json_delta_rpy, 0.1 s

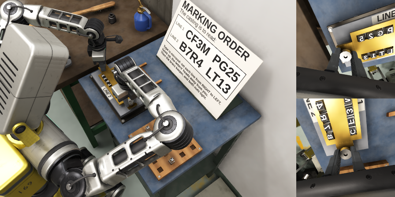R 383 -69 53, 0 0 -100, 98 -22 0, 24. L 436 148 52, 0 1 -100, -70 -72 0, 25. Base. Camera 52 -487 912, 38 37 -85, 67 -74 -2

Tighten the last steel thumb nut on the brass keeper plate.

{"right": {"position": {"x": 0.8, "y": 0.0, "z": -0.1}, "rotation": {"roll": 0.0, "pitch": 0.0, "yaw": -11.6}, "grip": 0.00}, "left": {"position": {"x": -1.2, "y": 0.2, "z": 0.0}, "rotation": {"roll": 0.3, "pitch": 0.2, "yaw": -12.1}, "grip": 0.00}}
